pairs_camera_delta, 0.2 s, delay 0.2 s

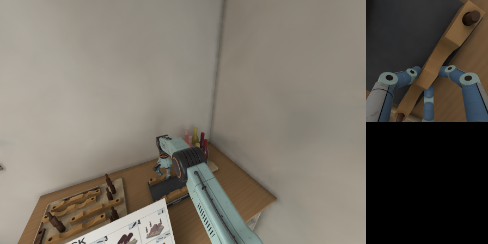R -111 351 873, 3 93 35, -46 -30 83, 30, tips 0 -18 148, 20 16 148, -20 16 148. Base. Camera 743, 0 -90 -44

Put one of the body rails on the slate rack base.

position x=+0 y=+0 z=+0 grip=+9 thumb thumb_x=+0 thumb_y=-6 thumb_z=-1 index index_x=+5 index_y=+2 index_z=-1 middle middle_x=-5 middle_y=+2 middle_z=-1
